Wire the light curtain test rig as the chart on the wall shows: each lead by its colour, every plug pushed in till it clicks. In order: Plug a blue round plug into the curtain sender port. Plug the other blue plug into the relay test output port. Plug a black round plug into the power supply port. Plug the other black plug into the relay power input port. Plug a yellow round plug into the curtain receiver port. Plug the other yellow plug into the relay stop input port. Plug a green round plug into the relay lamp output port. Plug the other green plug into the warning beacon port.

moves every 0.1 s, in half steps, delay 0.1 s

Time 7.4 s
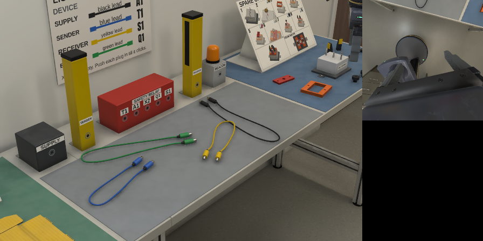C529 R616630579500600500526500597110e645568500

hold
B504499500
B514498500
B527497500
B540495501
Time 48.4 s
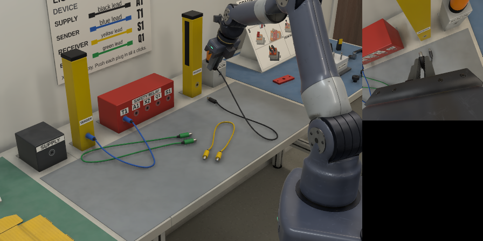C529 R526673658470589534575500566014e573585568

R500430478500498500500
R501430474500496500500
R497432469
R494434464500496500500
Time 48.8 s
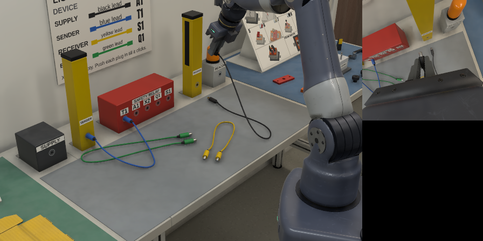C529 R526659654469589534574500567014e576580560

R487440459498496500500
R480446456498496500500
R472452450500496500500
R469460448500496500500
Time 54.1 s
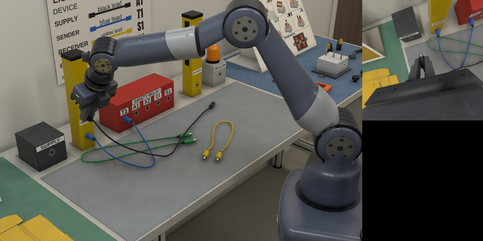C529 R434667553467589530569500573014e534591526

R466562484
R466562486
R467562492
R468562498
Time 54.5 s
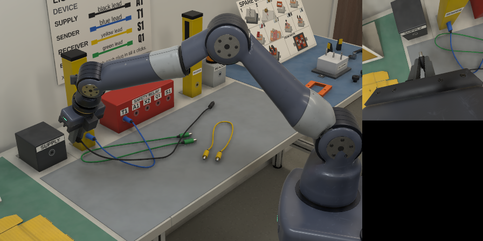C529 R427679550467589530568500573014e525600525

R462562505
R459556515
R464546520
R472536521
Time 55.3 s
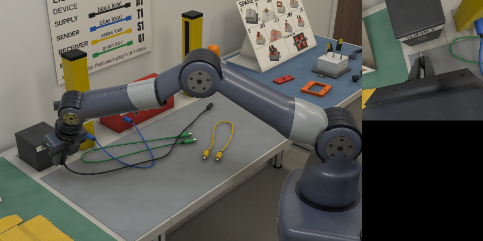C529 R412701555467589530568501573014e512622528

hold
hold
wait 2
R504496501
hold
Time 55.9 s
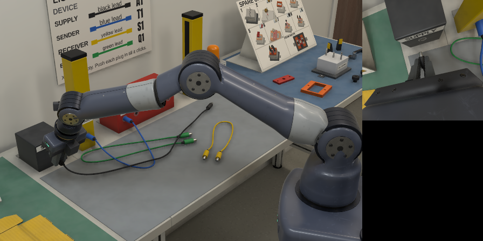C529 R412701555467589530568501573014e511622528

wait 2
R502498502
R503498507
R504498511
R504498511
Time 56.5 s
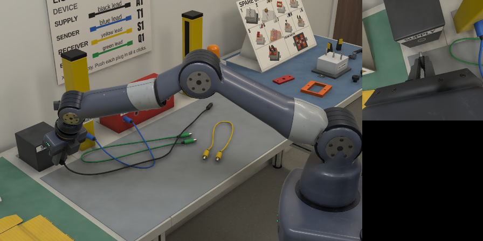C529 R412701555467589530568501573014e512622529

R504498513
R502498513
R502498513
R500498510
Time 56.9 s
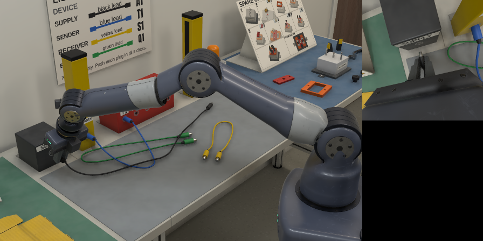C529 R412701558467589530568501573014e512622530

R498498510
R498498510
R496498509
R494498509
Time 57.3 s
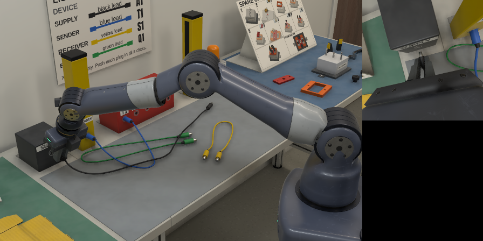C529 R412701560467589530568501573014e511623531

R497498508
R497498506
R497498506
R497498506
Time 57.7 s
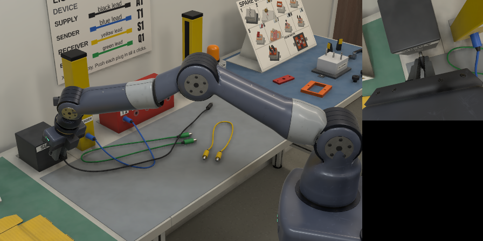C529 R410701562467589530568501573014e511625532

R497498506
R497498506
R497496506
R497496506
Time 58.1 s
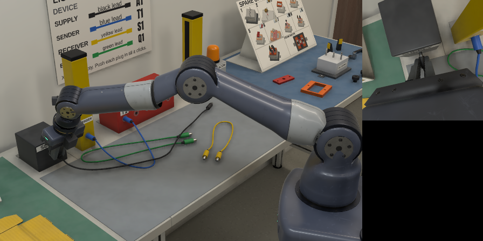C529 R409701563467589530568501573014e510627532

R497496508502500500500
R494496509
R496496509
R496496509
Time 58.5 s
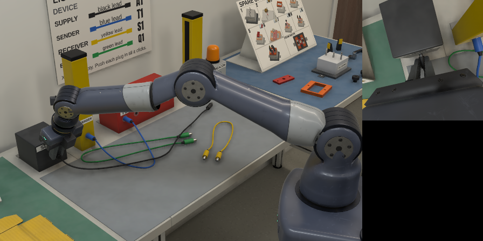C529 R408701563467589530568500573014e509629533

R496496509
R494496511
R494498511
hold
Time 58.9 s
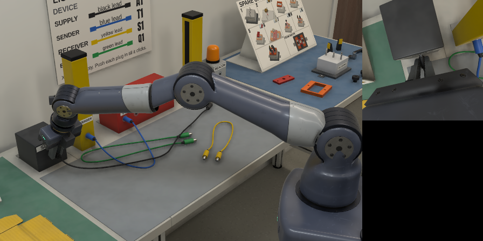C529 R408701564468590530568500573014e508632533

hold
hold
R499496508
R496496509
hold
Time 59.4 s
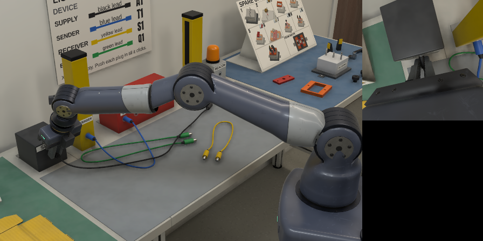C529 R407701564467590530568500573014e508632533

R496498509
R496498509
R496498511
hold
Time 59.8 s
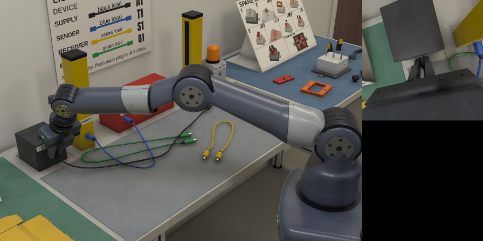C529 R407701564468590530568500573014e508633534

R496498513
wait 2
R498498510
R501498508
R501498506
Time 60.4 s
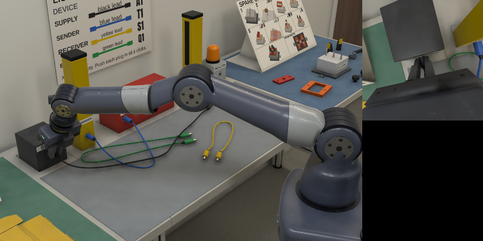C529 R407701564467590530568500573014e508633534

R503498505
hold
hold
hold
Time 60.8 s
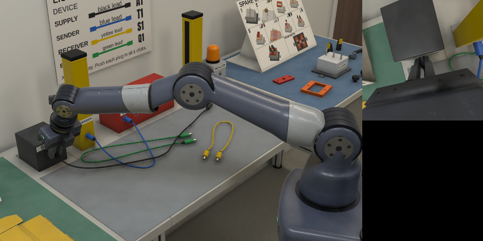C529 R407701564467589530568500573014e508632533

hold
hold
R503496505
R504496503
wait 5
R506496501
hold
R506496499
hold
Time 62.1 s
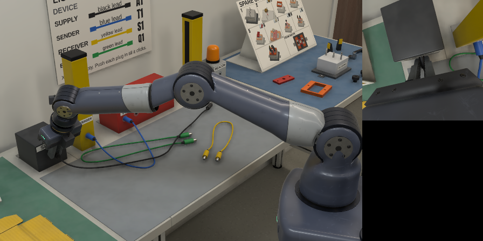C529 R407702564466589531568501573014e509631533

hold
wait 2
R502498500500500500500
hold
hold
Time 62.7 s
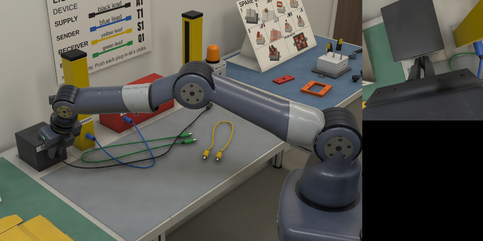C529 R407702564466589531568501573014e508631533

hold
R502498500500500500517
hold
hold
hold
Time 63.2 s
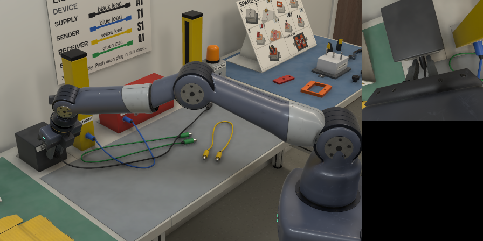C529 R407701564466589531568500573027e508632533

hold
hold
R509484494
R517470487500502498500
R531458483
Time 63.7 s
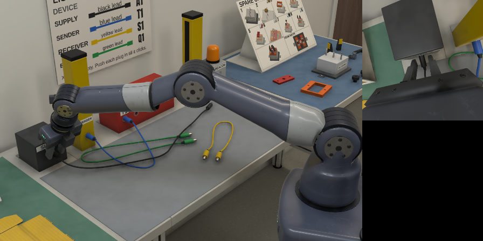C529 R408700563467589531568500573031e509630533

R545458486500502500500
R566460494500506500500
R581472502500510500500
R587478514500512500500
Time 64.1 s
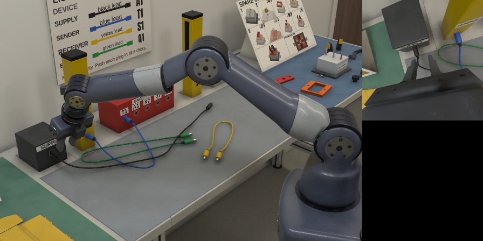C529 R419692561468589532571500571031e516614531

R586482521498514500500
R582486529498518498500
R581492533500520498500
R580496539500520500500
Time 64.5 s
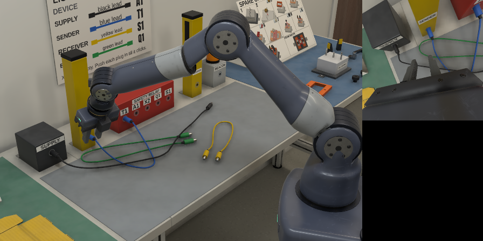C529 R435689565471589535577500564031e527599532

R577498544500522500500
R575500548500522498500
R574502552500522498500
R571502555500524500500
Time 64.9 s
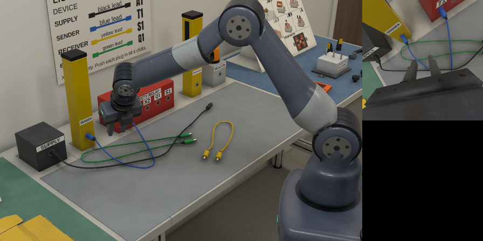C529 R452688574477589539586500550031e535592534

R567500557500524500500
R566500561500524500500
R566500563500524500500
R566498565500524500500
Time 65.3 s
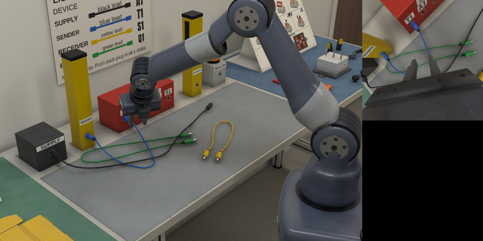C529 R468689589485589543595500532031e541588539

R562496562500524498500
R562500564500524498500
R561502566500524500500
R561502566500524500500
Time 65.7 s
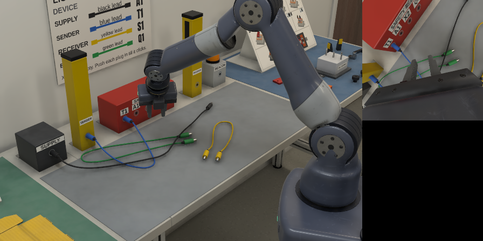C529 R481689603494589544599500515031e545587544

R559504566500522500500
R559504567500524500500
R557504567502524500500
R555504565502522498500
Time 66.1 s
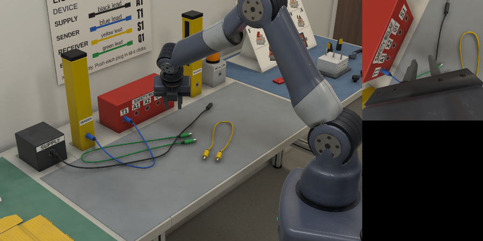C529 R494690618501590544600500497031e548587551

R553504566500522500500
R553502566500522500500
R555502567500522500500
R555508565500520500500
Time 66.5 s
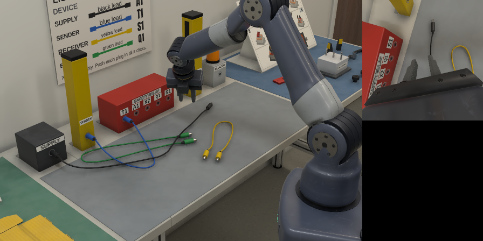C529 R506691632509590544598500480031e551590559

R556516563502520500500
R553528558502518498500
R551536558500518498500
R542536550500514500500
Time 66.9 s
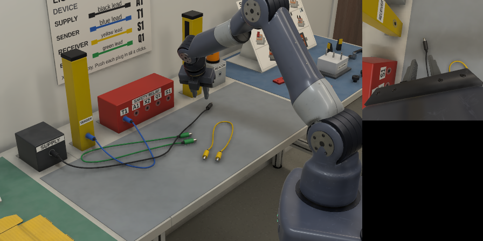C529 R517696646516589542594500466031e553594567

R531532540502512500500
R521524528502508500500
R515516521500506500500
R508508510
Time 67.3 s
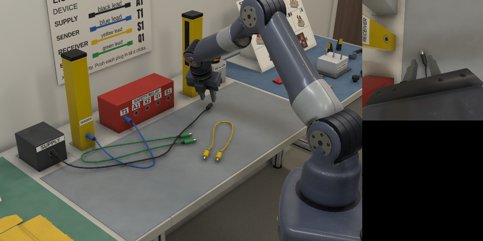C529 R523703655519589541591500458031e553600575

R504502503
hold
hold
R501502496
R501506496
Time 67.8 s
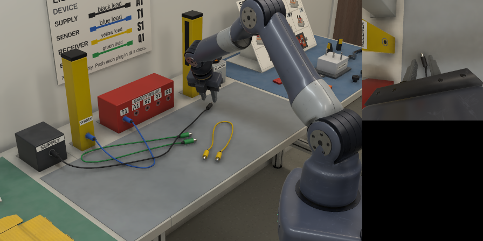C529 R524703656519589540591500458031e553601576

R501510496500498500500
R501512496500496500500
R501516496
R500518498
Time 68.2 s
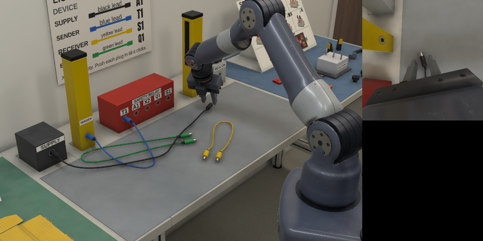C529 R524706655519589541591500459031e552602577

R500516500
R502512500
R502508498
R502506498
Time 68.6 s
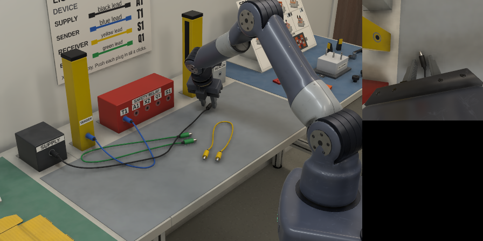C529 R524709655519589541591499459031e552604578

hold
hold
R500498498500500500469
hold
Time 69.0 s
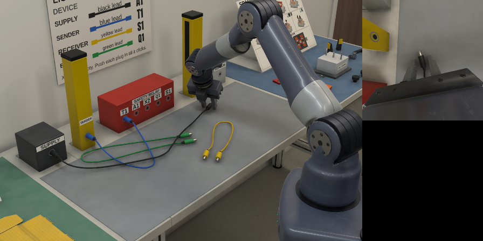C529 R524710655519589541591500459031e552604578

hold
hold
hold
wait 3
R502486498
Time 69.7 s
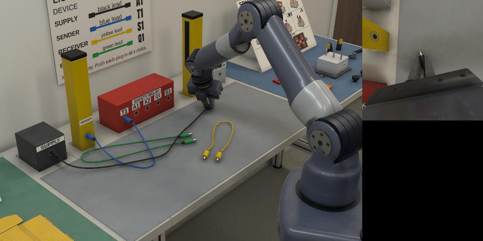C529 R524710655519589541591499459014e551604578

R502470498
R500452498
R501444496
R498434487500494500500
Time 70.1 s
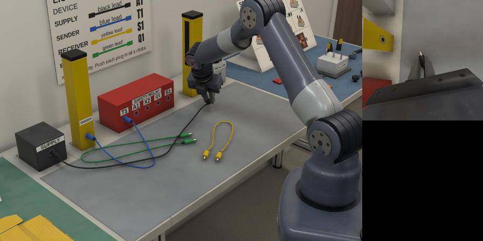C529 R524703655519589541591500459014e553601576

R494432475500488500500
R487436461500482500500
R482440454500476500500
R479446447500474500500
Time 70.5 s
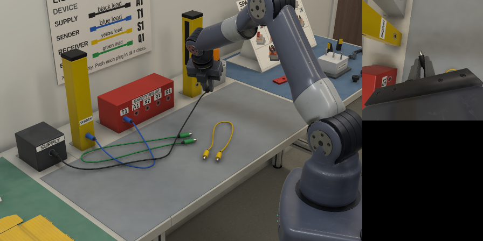C529 R522691650515589542594500467014e557593569

R477450445500474500500
R476454443500472500500
R476456443500472500500
R474460439498472500500
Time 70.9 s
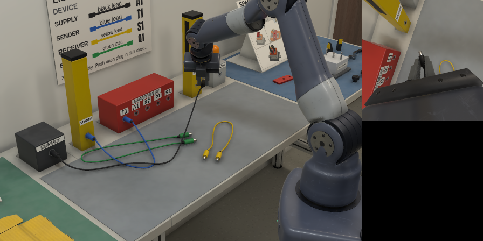C529 R517679637505589545599500490014e561584558

R475466437498476500500
R474470432500478502500
R474472432500478502500
R473472434500478500500
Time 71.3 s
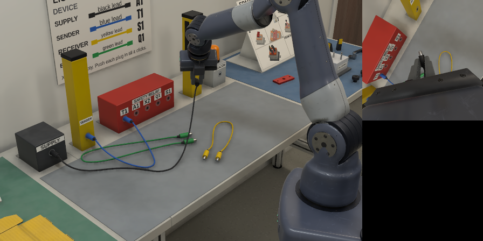C529 R512672624497589545600500506014e566577547

R471474434498478500500
R469476434498478500500
R469476434500476500500
R467478433500474500500
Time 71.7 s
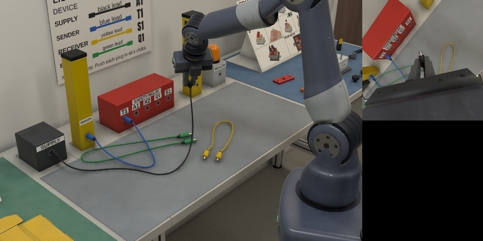C529 R505667610490589544597500522014e569574539

R465482437500470500500
R466490449498468500500
R468496462498468502500
R468512474500468502500
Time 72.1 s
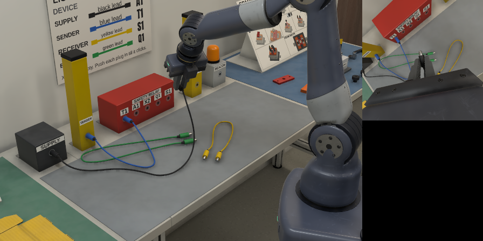C529 R497663596480589540589500546014e572572533

R467528482500468500500
R463546489500468500500
R460554495500470500500
R459562501500476500500
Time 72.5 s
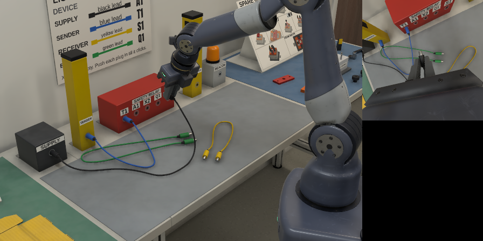C529 R489670592471589534575500566014e569573534

R460562509500486502500
R469558527
R478552543
R483552552500500500500
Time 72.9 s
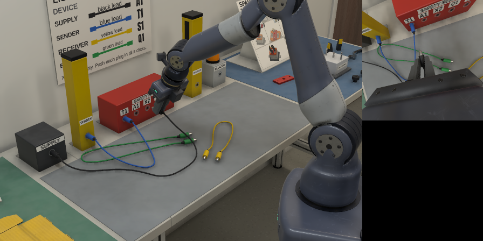C529 R481684596468589531569500572014e558579541

R482550556
R478548557
R472544552
R470538541
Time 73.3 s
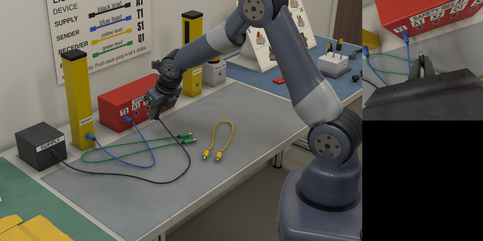C529 R476695608468590531569500572014e549587551

R472528530
R478520520
R485514514
R495506507
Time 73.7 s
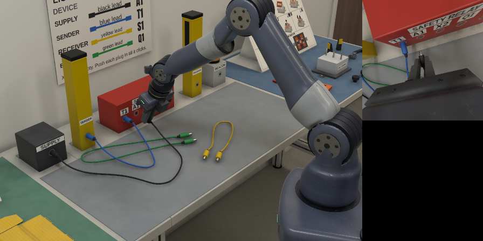C529 R470701614468589531569500572014e542595557

R500500502
hold
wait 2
R502496502
R501496506
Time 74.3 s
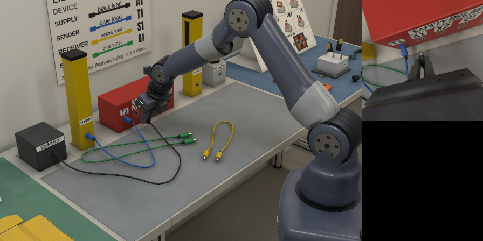C529 R470702615468589531569500572014e542596558

R501496508
R501496508
R499496508
R499496508
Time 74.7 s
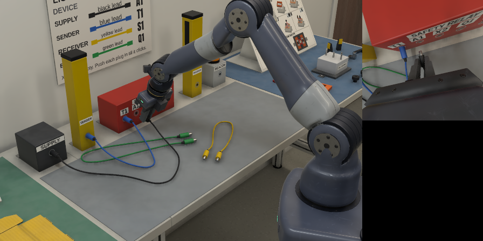C529 R470701616468589531569500572014e542596559

R498498510
R498498512
R496496509
R497496508
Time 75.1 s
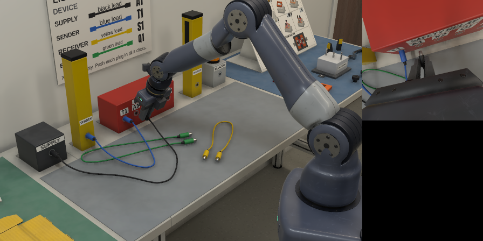C529 R469701619468589531569500572014e541597560

R495498507
R493500507
R495498505
R497498506
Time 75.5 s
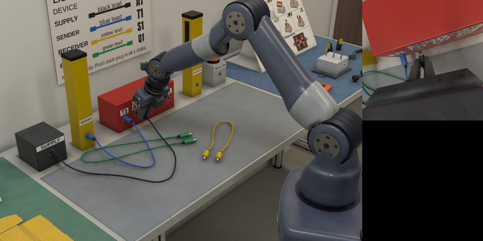C529 R467701620468589531569500572014e540598561

R497498506
R495498505
R495498503
R495498503
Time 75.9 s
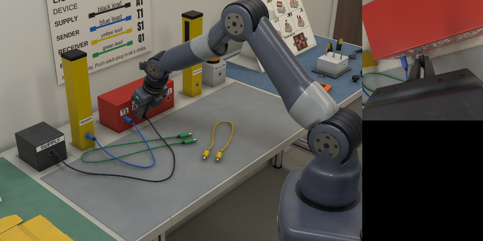C529 R466701622468590531569500572014e540599561

R493496505
R493496505
R491498506
R491498506
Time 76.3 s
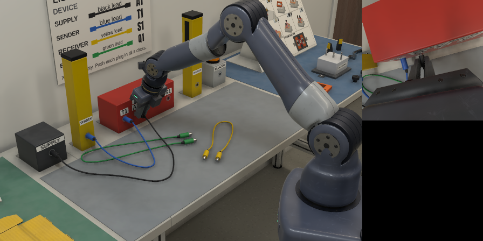C529 R465701622469590531569500572014e539600562

R491498506
R488498508
R486498510
R488498510
